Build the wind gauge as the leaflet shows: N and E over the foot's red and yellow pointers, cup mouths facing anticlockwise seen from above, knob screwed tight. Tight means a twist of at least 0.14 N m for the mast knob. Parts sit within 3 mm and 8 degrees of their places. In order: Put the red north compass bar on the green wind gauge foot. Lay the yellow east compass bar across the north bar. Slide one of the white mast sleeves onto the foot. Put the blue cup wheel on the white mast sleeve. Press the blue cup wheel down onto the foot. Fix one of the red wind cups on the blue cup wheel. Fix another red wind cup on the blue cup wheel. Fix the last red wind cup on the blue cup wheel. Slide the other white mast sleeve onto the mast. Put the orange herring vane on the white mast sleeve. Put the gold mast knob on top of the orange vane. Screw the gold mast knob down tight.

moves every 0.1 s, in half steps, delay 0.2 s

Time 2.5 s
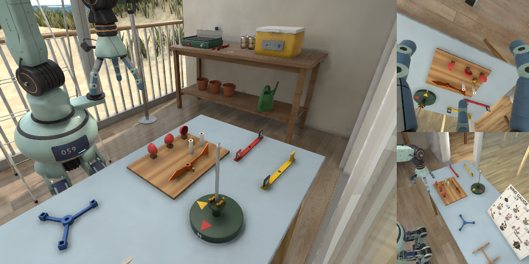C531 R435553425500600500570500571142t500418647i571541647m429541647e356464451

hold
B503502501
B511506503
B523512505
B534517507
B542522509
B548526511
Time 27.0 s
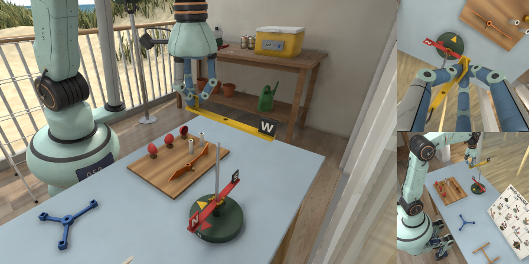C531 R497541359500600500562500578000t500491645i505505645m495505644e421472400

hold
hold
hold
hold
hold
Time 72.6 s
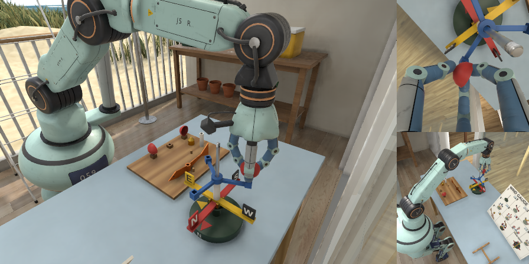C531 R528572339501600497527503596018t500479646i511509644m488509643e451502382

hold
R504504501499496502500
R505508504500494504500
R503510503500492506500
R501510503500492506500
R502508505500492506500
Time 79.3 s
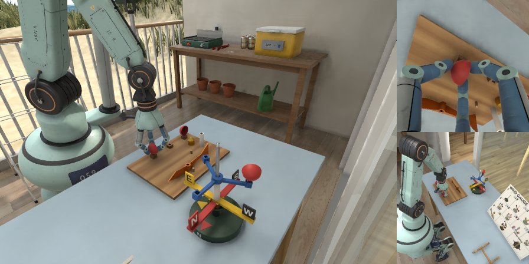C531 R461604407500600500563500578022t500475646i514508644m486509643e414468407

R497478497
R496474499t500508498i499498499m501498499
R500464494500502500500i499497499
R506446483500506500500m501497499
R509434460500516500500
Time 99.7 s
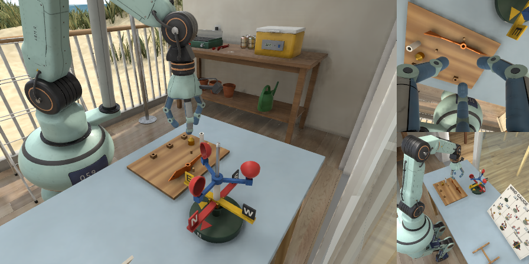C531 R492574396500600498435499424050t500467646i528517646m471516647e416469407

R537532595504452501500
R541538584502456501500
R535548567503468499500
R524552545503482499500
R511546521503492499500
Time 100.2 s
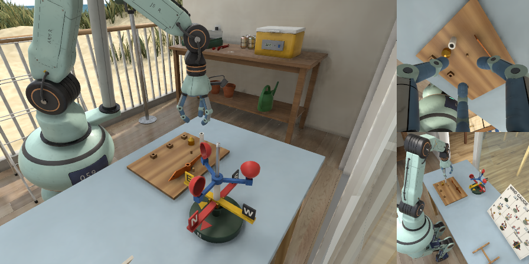C531 R501584420500600499471499404050t500467646i528517646m471516647e429474412

R506536507
R502518501
R500506500500500500500
hold
hold
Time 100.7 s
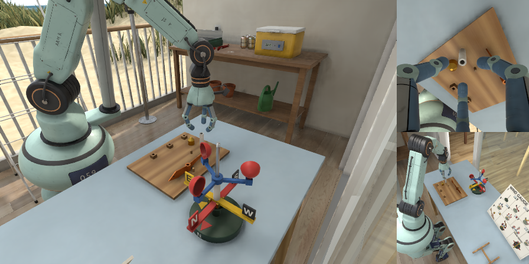C531 R503591423500600500475500403050t500467646i528517646m471516647e434477413

R500512500
R499526502
R499536502
R497538501
R497532501
R500522500
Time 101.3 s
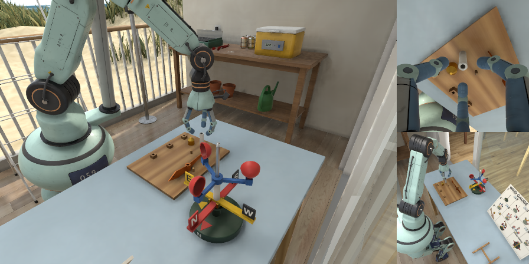C531 R503597423500600500475500403050t500467646i528517646m471516647e437479413

R500512500
hold
hold
Rt500505500i496497500m504498500
hold
Rt500505500i496498500m504498500
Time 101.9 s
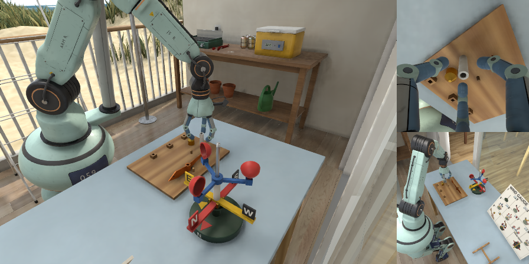C531 R502602423500600500475500403049t500467646i528517646m472516647e439480413

Rt500505500i496498500m504498500
Rt500505500i496498500m504498500
Rt500505500i496498500m504498500
Rt500505500i496498500m504498500
Rt500505500i496498500m504497500
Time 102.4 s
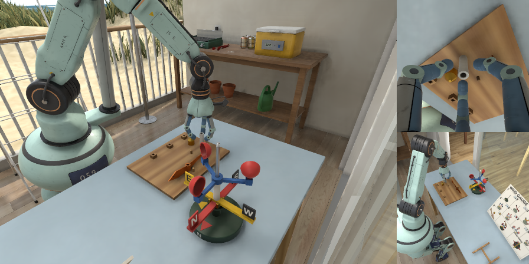C531 R502602423500600500475500403034t500476646i522513646m478513647e439480413

Rt500505500i496497500m504497500
Rt500505500i496497500m504497500
Rt500505500i496497500m505498500
Rt500505500i496498500m505498500
Rt500505500i496498500m505498500
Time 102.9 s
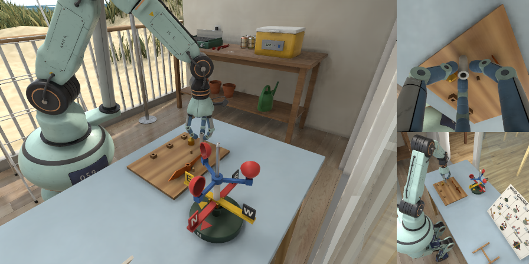C531 R502602423500600500475500403019t500484646i516509647m484509647e439480413

Rt500505500i495498500m505497500
Rt500501499i498499499m501499499
Rt500504497i494496496m506496496
Rt500508495i489493493m510494493
Rt500510495i487492493m513493493
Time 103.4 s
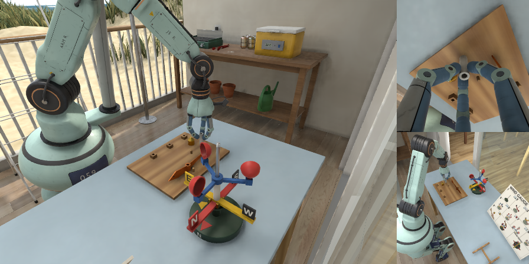C531 R502601423500600500475500403013t500488647i514508647m487508647e439480413

hold
R500498500t500506497i491495495m507496496
R500492500
R500486500
R501482498
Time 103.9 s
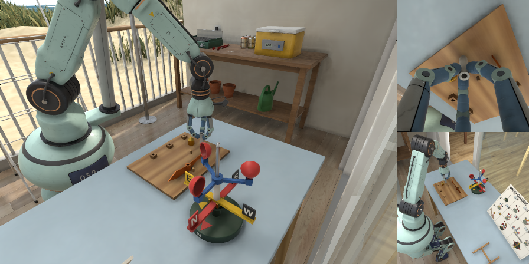C531 R502601423500600500475500403011t500488646i513507646m489507646e439480413

R501478498
R501472498
R501462496
R502442488500498500500
R504424474500494500500
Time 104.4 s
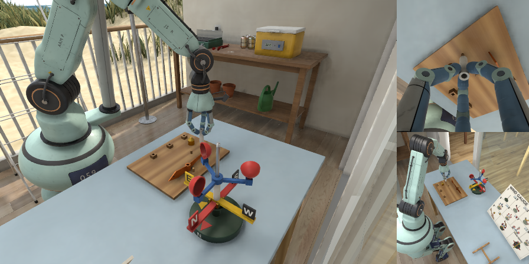C531 R503595423500600500475500403011t500488646i513507646m489507646e435477413

R507414453500490500500
R510416435499484502500t500508497i490494495m508495496
R511422419499480502500t500509496i489493494m509494495
R511428408500480500500t500510495i487493493m510493494
R508436405500480500500
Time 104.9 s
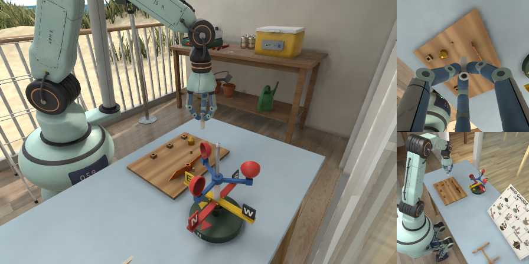C531 R504573411500600500485500401011t500488646i513507646m489507646e425473409

R510440401499478502500m510494495
R509444397497478501500
R508446394498478499500
R509448397498478499500
R511450397497478501500
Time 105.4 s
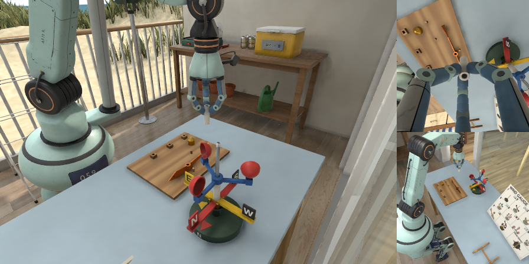C531 R507556383500600501505501400010t500489646i513508646m489506646e425474402

R511450397499480502500
R510454399500482500500
R509462409498486499500
R508470422497492501500
R509482442i488491493
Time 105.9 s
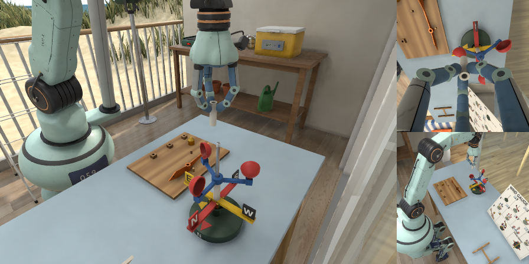C531 R509542355500600501524501403010t500489646i513508646m489506646e432481393

R508498462500498500500
R503512480t500507496i490493494m509496496
R502520494498500499500t500506497i491494495m506497497
R502516501
hold
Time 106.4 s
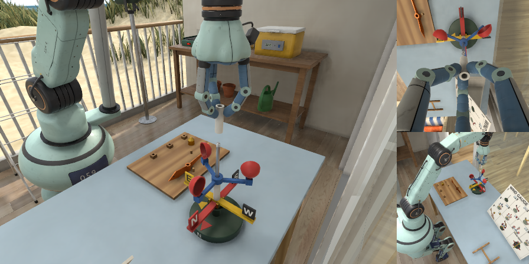C531 R511541343500600501527501404010t500489646i513507646m489507646e437486388

hold
hold
R499502502
R499508502
R499510504
R499510504
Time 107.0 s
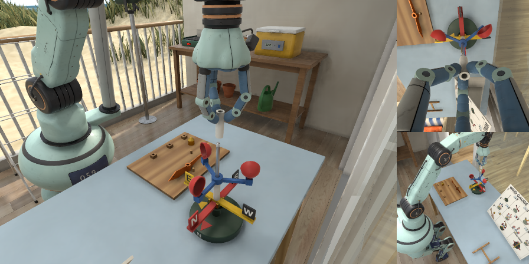C531 R511542344500600500527500404011t500489646i514507646m489507646e436485388

R499510502
R500510500
R500510500
R500512500
R500512500
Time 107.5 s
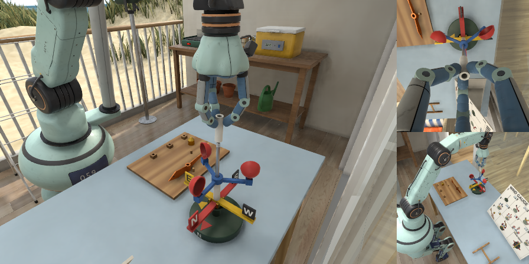C531 R511545344500600500527500404011t500489646i514507646m489507646e436485388

R500512500
R500510500
R500510500
R500508500
Rt501507497i489494495
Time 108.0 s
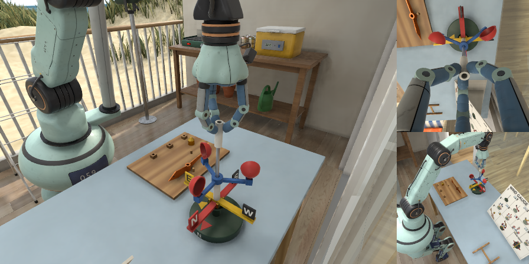C531 R511548344500600500527500404010t500489646i514507646m489507646e436485388

hold
hold
R500518500
R501538498
R503552499
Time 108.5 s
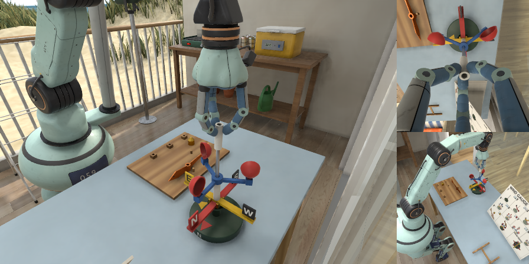C531 R511550344500600500527500404011t500489646i513507647m489507646e436485388

R502556501
R500554500
R500548500
R500536500
R499524502
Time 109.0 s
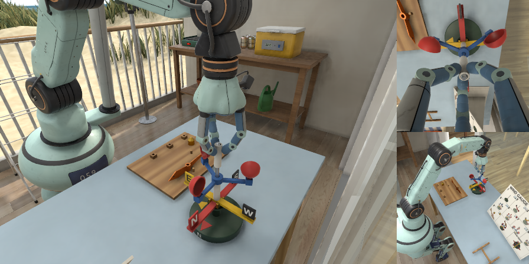C531 R511564344500600500527500404011t500489646i513508647m488506646e437486387

hold
R500502500
hold
hold
Rt500503498i495496497m503499498
